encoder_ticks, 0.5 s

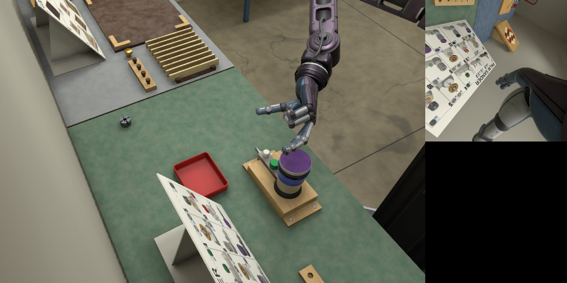R joints 110 70 -119 124 15 -19 -4, 546 -183 337, 96 -9 -28, 7 99 -7, 81, tips 13 -11 103, 20 89 104, 5 89 105, -8 34 56, -18 33 50. Torso joints 796. Base. Camera 873 152 861, -31 -54 -78, -87 50 0
3305,2849,699,3459,2224,1836,2000,81,13,-11,103,20,89,104,5,89,105,-8,34,56,-18,33,50,796,0,0,2048

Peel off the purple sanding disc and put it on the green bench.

3353,2830,647,3487,2616,1618,2379,81,13,-10,103,20,89,104,5,89,105,-8,34,55,-17,33,50,799,0,0,2048
